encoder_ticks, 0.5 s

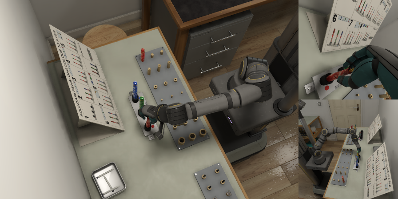R joints -57 44 -69 72 9 69 62, 563 47 964, -1 0 -100, 47 -88 -1, 21, tips 13 23 104, 18 57 105, 3 57 105. Torso joints 434. Base. Camera 776 476 2148, -19 -39 -90, -92 38 3
1401,2552,1264,2872,2149,2838,2752,21,13,23,104,18,57,105,3,57,105,434,0,0,2048

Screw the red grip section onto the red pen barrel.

1539,2239,1511,3113,2233,2486,1988,21,13,23,104,18,57,105,3,56,105,434,0,0,2048
